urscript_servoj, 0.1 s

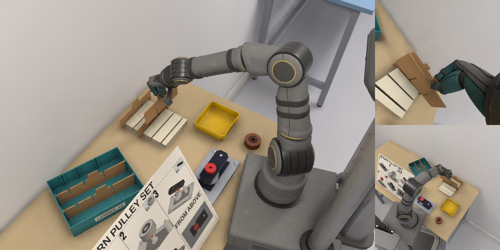R joints 66 16 51 113 -52 27 33, 489 -183 1038, -7 -23 -97, 96 -29 0, 0, tips 13 35 104, 17 45 105, 4 45 105. Torso joints 594. Base. Camera 170 670 1981, 16 -62 -77, -96 -27 1
servoj([1.1452, 0.2731, 0.8857, 1.9676, -0.9101, 0.4754, 0.5821])
rq_move(255)
set_thumb([0.013, 0.035, 0.104])
set_index([0.017, 0.045, 0.105])
set_middle([0.004, 0.045, 0.105])
set_torso([0.594])
set_base([0.000, 0.000, 0.0000])

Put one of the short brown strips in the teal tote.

servoj([1.1543, 0.2663, 0.8947, 1.9656, -0.8924, 0.4797, 0.5674])
set_thumb([0.017, 0.065, 0.087])
set_index([0.017, 0.026, 0.095])
set_middle([0.004, 0.034, 0.099])
